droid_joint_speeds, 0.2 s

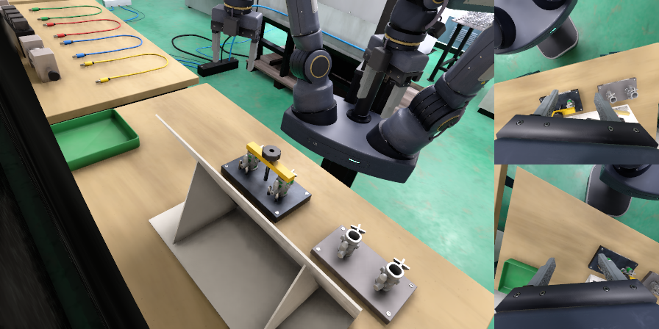R joints 37 4 42 90 -23 89 -7, 392 -300 1087, -1 0 -100, -23 97 0, 83. L joints -33 19 6 81 -18 93 3, 397 58 1117, -1 1 -100, 59 80 0, 69. Torso joints 455. Base. Camera 1045 99 1425, -67 -32 -67, -52 85 11

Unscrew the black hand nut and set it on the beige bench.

[0.10, -0.06, -0.04, 0.17, 0.02, -0.20, -0.88, 0.60, 0.15, 0.39, 0.32, -0.22, -0.12, -0.13, -1.66, 0.45, 0.000, 0.000, 0.000, 0.00]
